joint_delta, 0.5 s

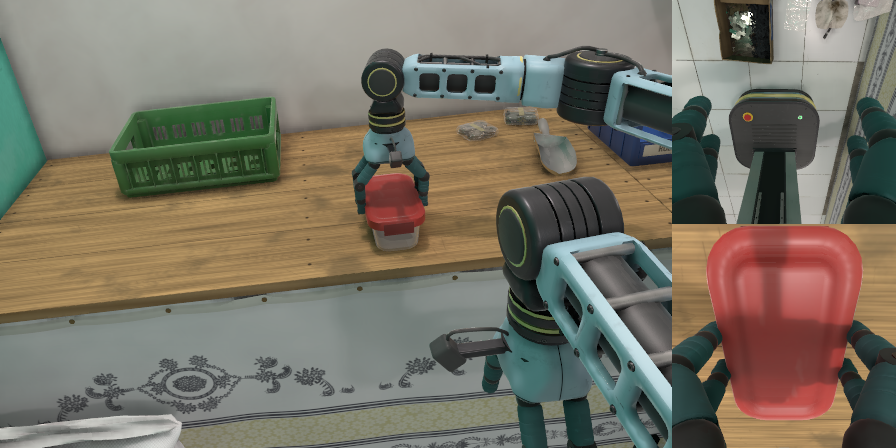R joints 87 75 -82 60 86 -94 -16, 456 -600 65, -1 -1 -100, 100 2 -1, 91, tips 19 -53 131, 19 54 132, -19 54 132, -19 -53 132. L joints 94 9 -82 92 -85 98 -7, 408 -45 121, 0 0 -100, 0 -100 0, 112, tips 19 66 131, 19 -66 131, -19 -66 131, -19 66 131. Torso joints 402. Camera 571 305 581, -1 -85 -52, -99 7 -9

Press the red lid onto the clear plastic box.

R525496446491519519497485t500532499i500451494m500452495r500547495 L502497498494502500498500 T499
